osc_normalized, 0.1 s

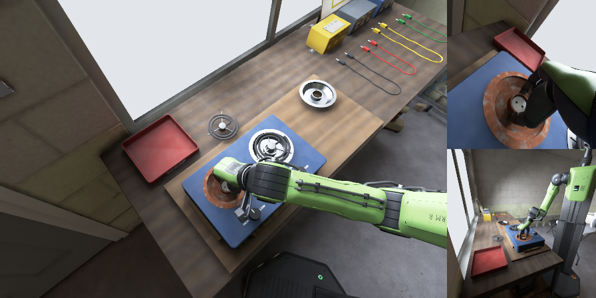R 427 -284 80, 0 0 -100, 89 -45 0, 21, tips 15 22 124, 17 71 125, 6 44 66, -10 41 58. Base. Camera 364 -80 696, 15 -45 -88, -96 -30 -2

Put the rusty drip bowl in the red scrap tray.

[0.000, 0.000, 0.006, 0.000, 0.000, 0.000, 0.88, 0.000, 0.000, 0.000, 0.000, 0.000, 0.000, 0.000, 0.000, -0.009, 0.000, 0.000, 0.000, 0.000, 0.000, 0.000]
